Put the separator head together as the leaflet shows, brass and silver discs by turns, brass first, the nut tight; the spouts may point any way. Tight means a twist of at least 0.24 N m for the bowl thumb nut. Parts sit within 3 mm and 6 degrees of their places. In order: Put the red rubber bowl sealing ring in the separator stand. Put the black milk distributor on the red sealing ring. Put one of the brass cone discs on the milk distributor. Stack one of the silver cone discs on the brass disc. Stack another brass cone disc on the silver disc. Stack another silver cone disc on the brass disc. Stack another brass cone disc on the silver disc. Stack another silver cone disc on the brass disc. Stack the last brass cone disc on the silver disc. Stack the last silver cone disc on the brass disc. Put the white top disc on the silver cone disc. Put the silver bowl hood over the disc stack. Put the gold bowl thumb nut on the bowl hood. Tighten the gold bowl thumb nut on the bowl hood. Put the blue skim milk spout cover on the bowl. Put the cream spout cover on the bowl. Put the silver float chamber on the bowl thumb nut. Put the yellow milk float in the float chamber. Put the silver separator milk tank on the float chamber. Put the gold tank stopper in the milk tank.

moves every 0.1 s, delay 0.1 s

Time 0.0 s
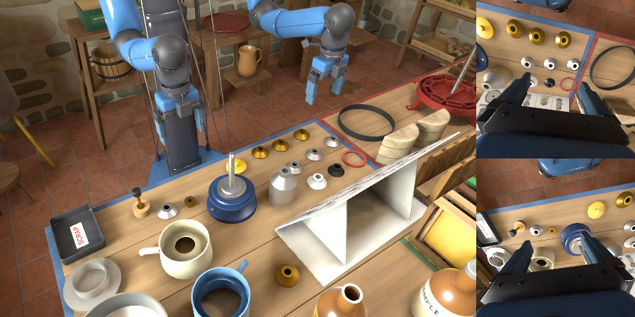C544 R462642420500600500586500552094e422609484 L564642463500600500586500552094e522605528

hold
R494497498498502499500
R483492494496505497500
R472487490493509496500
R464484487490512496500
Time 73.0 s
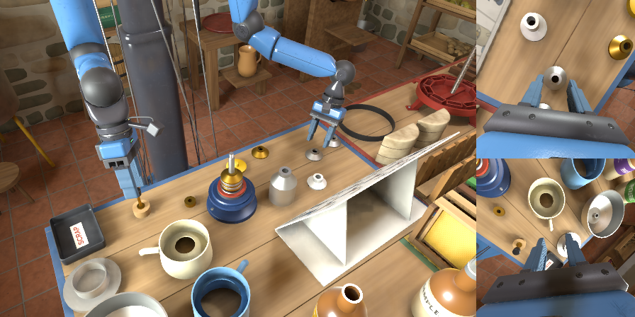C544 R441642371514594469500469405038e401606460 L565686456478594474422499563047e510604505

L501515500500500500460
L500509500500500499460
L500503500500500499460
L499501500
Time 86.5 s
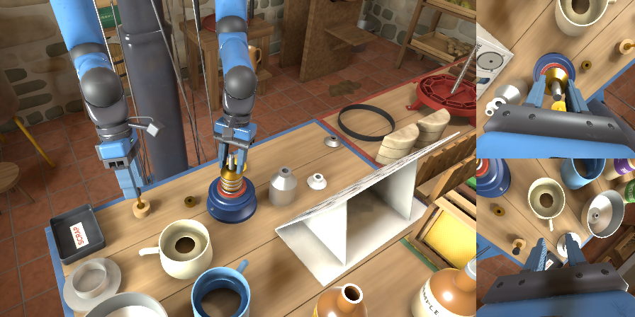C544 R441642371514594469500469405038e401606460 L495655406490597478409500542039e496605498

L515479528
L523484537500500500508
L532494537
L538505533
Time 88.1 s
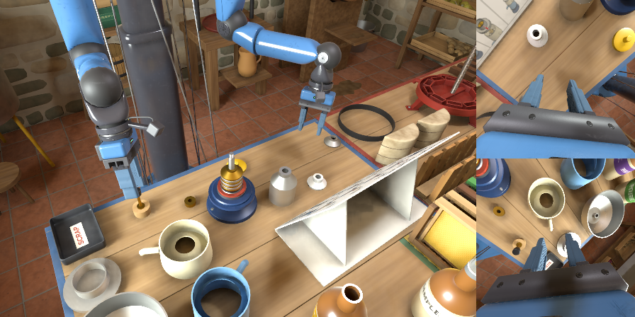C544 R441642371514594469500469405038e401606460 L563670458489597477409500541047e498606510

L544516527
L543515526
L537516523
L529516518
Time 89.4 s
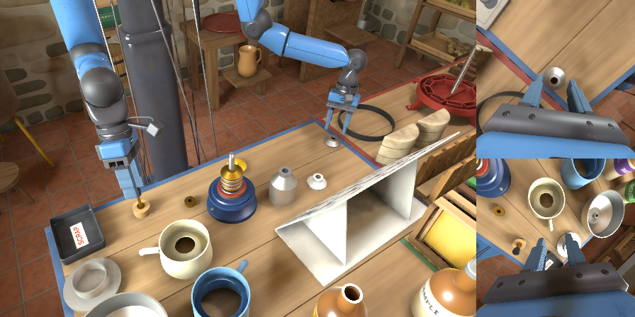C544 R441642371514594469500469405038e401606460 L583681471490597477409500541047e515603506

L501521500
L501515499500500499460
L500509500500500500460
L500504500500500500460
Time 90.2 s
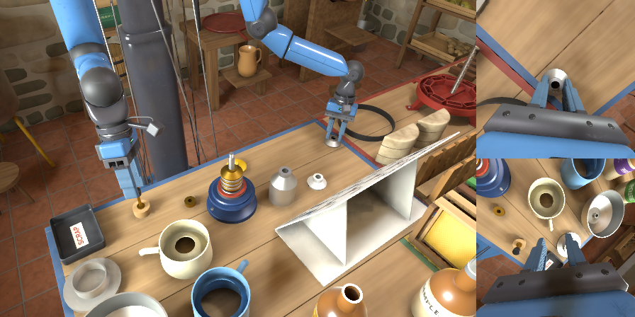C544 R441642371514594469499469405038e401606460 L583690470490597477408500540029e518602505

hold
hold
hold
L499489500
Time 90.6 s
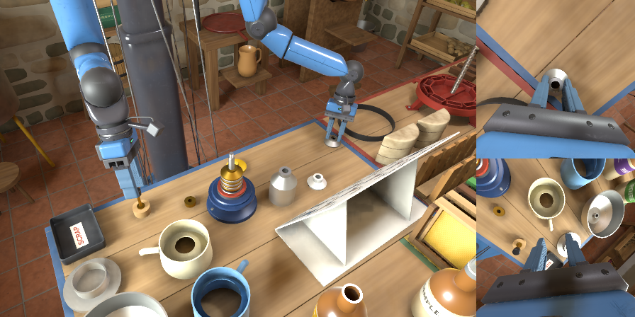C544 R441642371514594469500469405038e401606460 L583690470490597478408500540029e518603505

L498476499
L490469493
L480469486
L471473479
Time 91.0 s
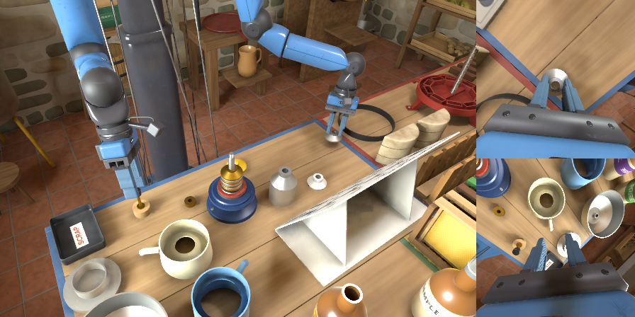C544 R441642371514594469500469405038e401606460 L579678467491597478408500540029e511604507

L464476474
L461478472
L461478472
L462478472499501501500
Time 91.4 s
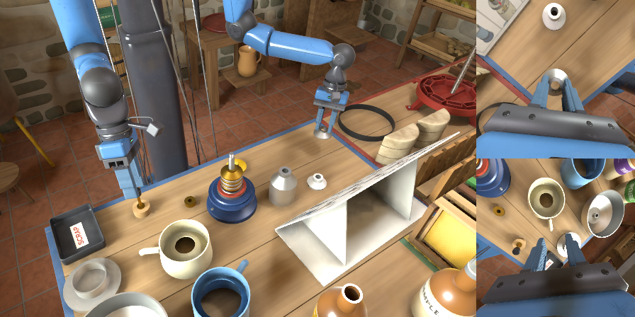C544 R441642371514594469499469405038e401606460 L565669457491597478408500540029e500606509

L462478472
L462478472
L461478472
L461478472
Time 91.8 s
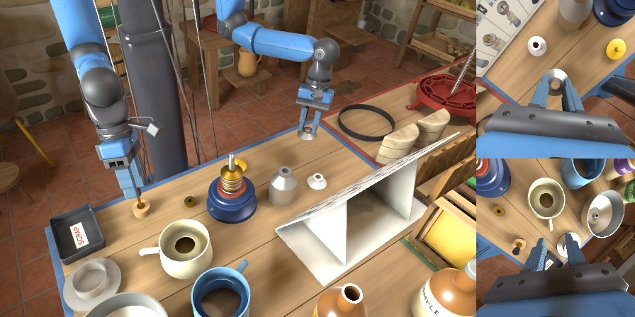C544 R441642371514594469500469405038e401606460 L548659444490597477409500541029e495606512

L461478472
L461478472500501500500
L462477472
L462477472
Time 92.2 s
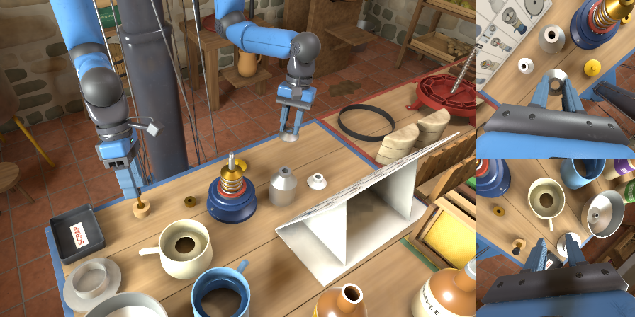C544 R441642371514594469500469405038e401606460 L532650432491597478409501541029e495606511

L461478472
L461479471
L460481471
L459486470
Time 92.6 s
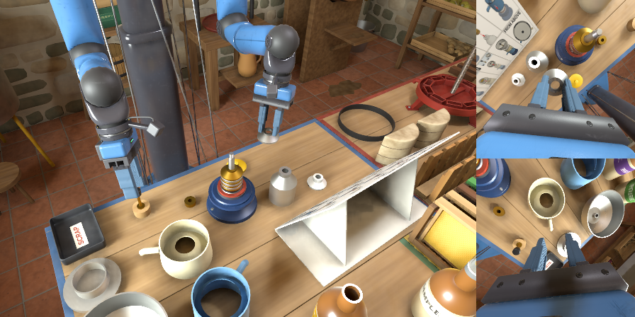C544 R441642371514594469500469405038e401606460 L513640418491597478409501541029e497606504

L460492470
L464498473
L470501478
L480501486
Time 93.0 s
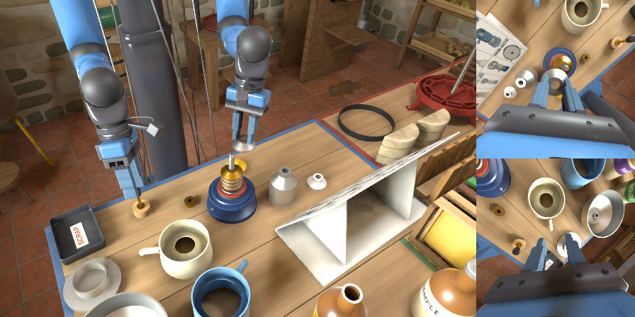C544 R441642371514594469500469405038e401606460 L497638406490597478409500541029e496604495

L489500492
L495500497
hold
hold
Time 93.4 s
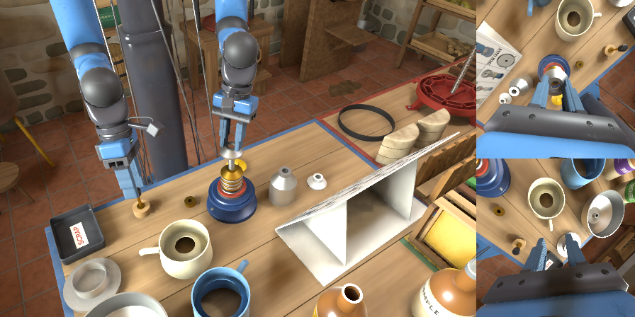C544 R441642371514594469500469405038e401606460 L494638404490597478409500542029e496604493

hold
L500500500
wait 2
L500508501
L500516502
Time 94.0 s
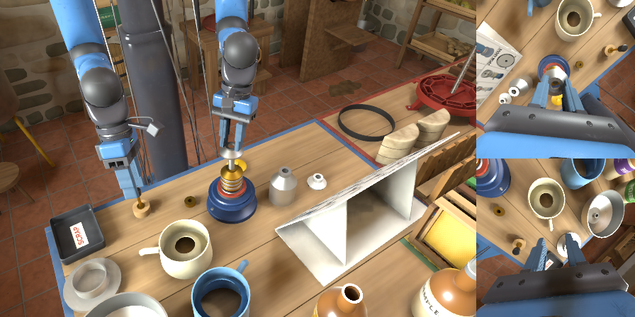C544 R441642371514594469500469405038e401606460 L494640404490597478409500542029e496604494

L500519502
L500520501
L500522500
L500523500
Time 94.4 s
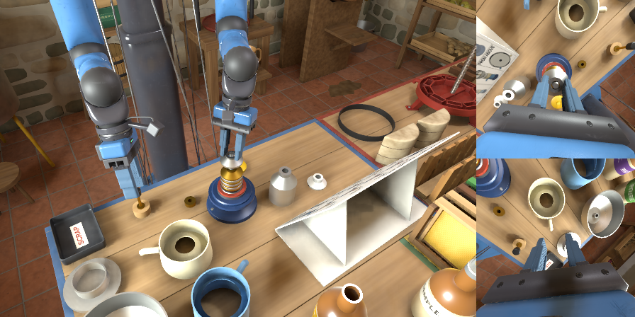C544 R441642371514594469500469405038e401606460 L494649404490597478409500542029e496604496

L500520500
L500515500500501500514
L500508500500501500510
L500503500
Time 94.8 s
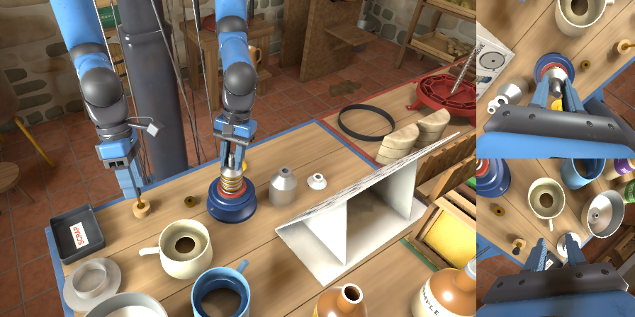C544 R441642371514594469500469405038e401606460 L494656404490597478409500542029e496605496

hold
hold
hold
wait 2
L504490508
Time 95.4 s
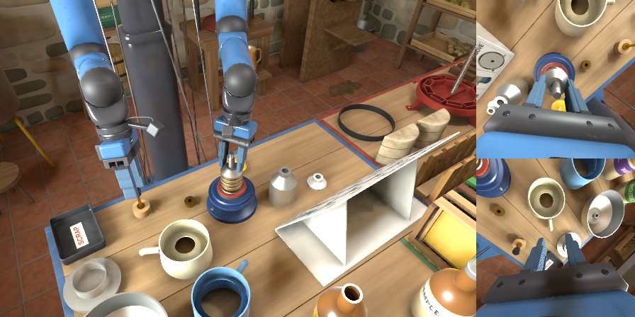C544 R441642371514594469500469405038e401606460 L494656404490597478409500542039e496605497

L509480517
L516480527
L524485532500499500508
L533498526
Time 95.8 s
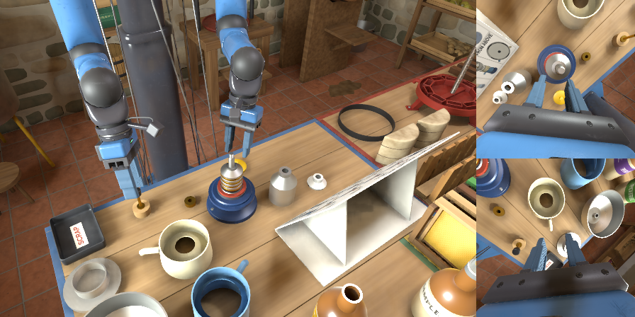C544 R441642371514594469500469405038e401606460 L503648416490597477409500542039e496606506

L540512516
L545521508
L547524504500499500500
L548525503
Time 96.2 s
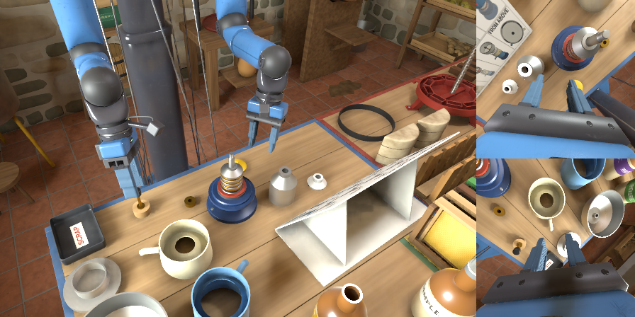C544 R441642371514594469500469405038e401606460 L523658420489597477409500541047e497606507

L548524503
L547524503
L547524503500499499500
L548525503
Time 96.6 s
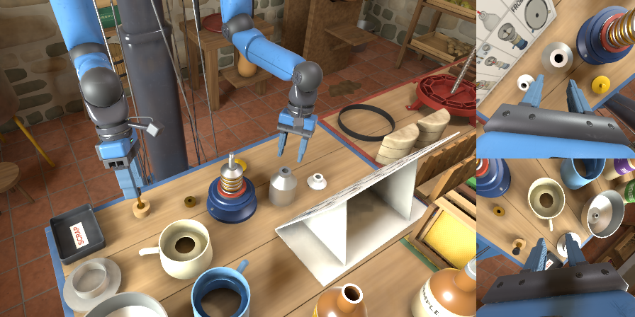C544 R441642371514594469500469405038e401606460 L544669422489597477408499540047e502605501

L547524503
L540523502500499500500
L531522502
L518517501
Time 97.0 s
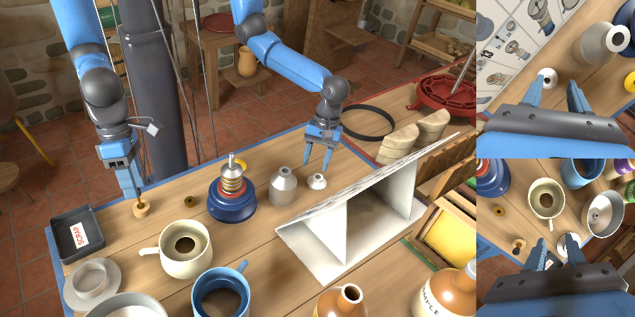C544 R441642371514594469500469405038e401606460 L560679423489597477408499539047e512602493

L508510500
L502505500
hold
hold
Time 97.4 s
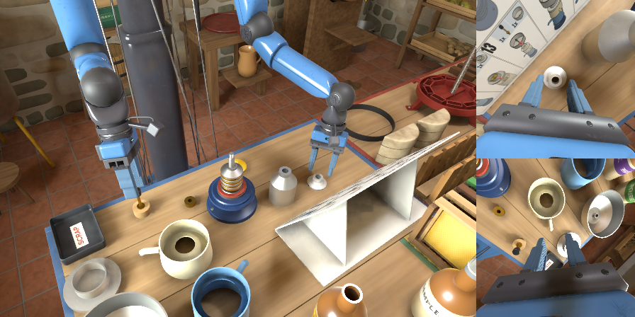C544 R441642371514594469500469405038e401606460 L561681423490597477408500539047e514602492

hold
hold
L500511501
L499521501500500499500
L500520500
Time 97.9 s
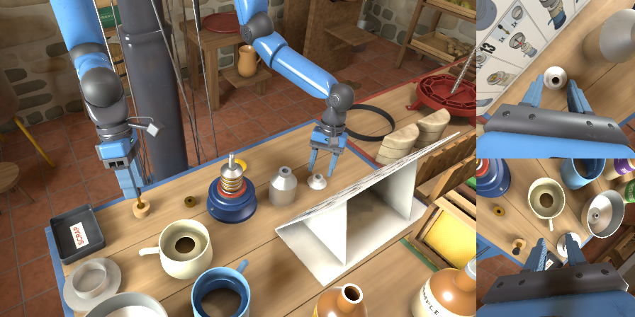C544 R441642371514594469500469405038e401606460 L560685423490597477408500539047e515601491

L500515500500500500460
L500508500500500500460
L500503500500500500460
hold
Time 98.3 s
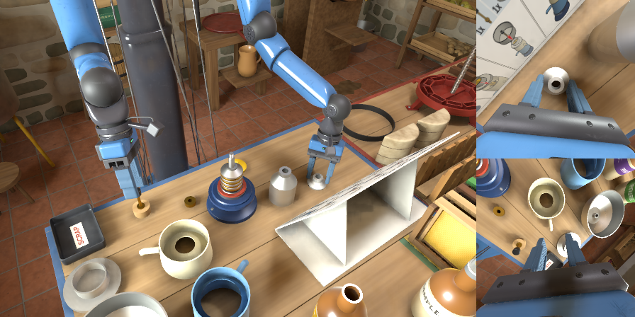C544 R441642371514594469500469405038e401606460 L560690423490597477408500539047e516600489

hold
L500500500500500500465
L499502501
L499502501500500500500
